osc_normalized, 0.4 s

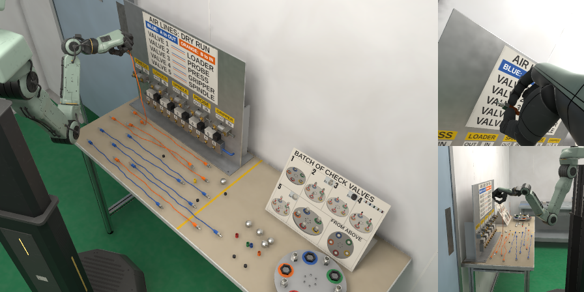R 664 -112 439, 51 -38 -77, 42 -67 62, 0, tips 24 41 129, 26 66 131, 8 54 76, -13 52 68. Base. Camera -844 -903 1464, 69 18 -70, 25 -97 0

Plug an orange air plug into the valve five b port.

[-0.376, -0.328, -0.300, 0.141, 0.093, -0.235, 0.99, 0.001, 0.045, -0.031, 0.005, -0.034, -0.031, 0.000, 0.000, 0.000, 0.000, 0.000, 0.000, 0.000, 0.000, 0.000]
